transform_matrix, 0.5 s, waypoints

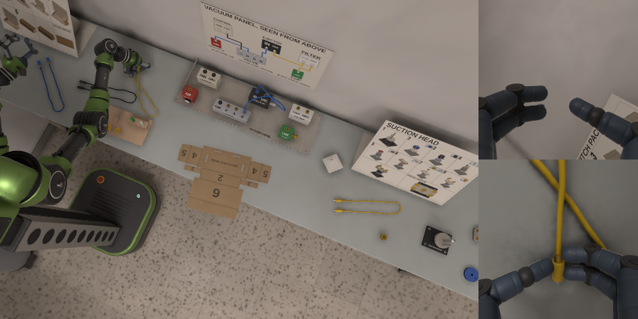R 701 -59 -7, 5 2 -100, -51 86 0, 7, tips 0 -13 127, 12 11 129, -12 11 130. L 534 250 323, 84 -16 52, 46 -30 -84, 23, tips 0 20 130, 12 -19 130, -12 -19 131. Base. Camera 173 -803 1438, 21 8 -97, 39 -92 0
right matrix: -0.860 -0.508 0.046 0.701 -0.508 0.861 0.023 -0.059 -0.051 -0.004 -0.999 -0.007; gripper: 0.007; thumb: 0.000 -0.013 0.127; index: 0.012 0.011 0.129; middle: -0.012 0.011 0.130
left matrix: -0.285 0.460 0.841 0.534 -0.942 -0.297 -0.157 0.250 0.178 -0.837 0.518 0.323; gripper: 0.023; thumb: 0.000 0.020 0.130; index: 0.012 -0.019 0.130; middle: -0.012 -0.019 0.131
base: 0.000 0.000 0.000

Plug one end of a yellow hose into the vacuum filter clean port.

right matrix: -0.873 -0.485 0.048 0.701 -0.481 0.873 0.081 -0.058 -0.081 0.048 -0.996 0.018; gripper: 0.000; thumb: 0.000 -0.005 0.123; index: 0.012 0.005 0.127; middle: -0.012 0.005 0.127
left matrix: -0.284 0.456 0.843 0.534 -0.940 -0.305 -0.152 0.251 0.188 -0.836 0.516 0.323; thumb: 0.000 0.021 0.129; middle: -0.012 -0.020 0.130
